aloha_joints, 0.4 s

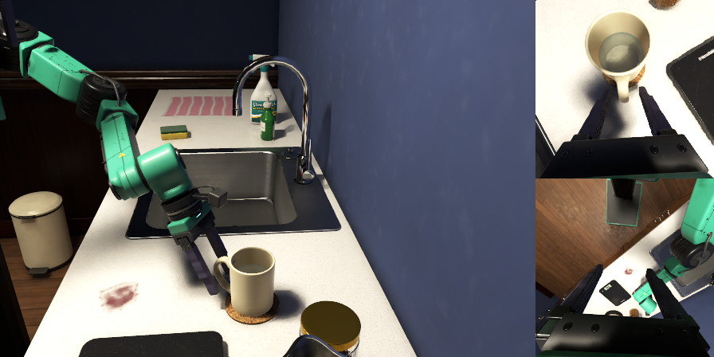R joints 124 9 -67 90 127 -114 97, 327 51 1351, 0 0 -100, 0 100 0, 80. L joints 66 19 -77 49 48 -62 -125, 679 221 955, 42 14 -90, 32 -95 0, 52. Torso joints 880. Camera 1134 -214 1460, -56 70 -44, 78 63 2
[1.152, 0.338, -1.349, 0.851, 0.845, -1.077, -2.185, 0.65, 2.156, 0.153, -1.163, 1.575, 2.212, -1.989, 1.686, 1.00, 0.880]

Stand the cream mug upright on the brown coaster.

[1.166, 0.533, -1.277, 1.270, 0.820, -1.307, -2.071, 0.87, 2.156, 0.154, -1.162, 1.576, 2.213, -1.989, 1.687, 1.00, 0.880]
